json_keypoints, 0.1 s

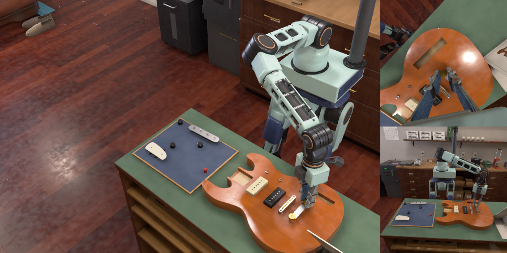R 517 311 922, -1 0 -100, 46 89 0, 21. Base. Camera 1390 715 2097, -51 -54 -67, -68 73 -7
{"arm": {"points": [517.3, 310.7, 1041.8, 507.1, 293.0, 921.8, 526.0, 329.2, 921.8]}, "base": [0.0, 0.0, 0.000]}

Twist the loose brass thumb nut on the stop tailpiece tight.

{"arm": {"points": [517.4, 310.6, 1041.8, 511.5, 302.3, 921.8, 521.8, 319.7, 921.8]}, "base": [-0.1, 0.0, 0.000]}
